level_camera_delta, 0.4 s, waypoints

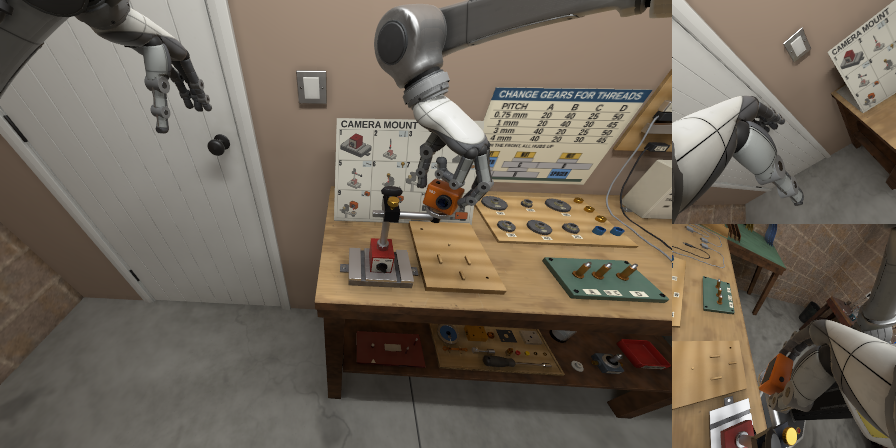R 190 233 376, 0 100 0, 71 0 -71, 62, tips 12 11 134, 25 90 136, 7 89 135, -11 43 71. L -262 132 460, 0 100 0, -5 0 -100, 104, tips 9 10 133, 25 -112 135, 7 -113 135, -11 -113 131. Base. Camera 486, 0 64 77, 100 0 0

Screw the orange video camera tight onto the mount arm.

R501500501500493499477t501510500i500494499m500494500r500500499 L501500501
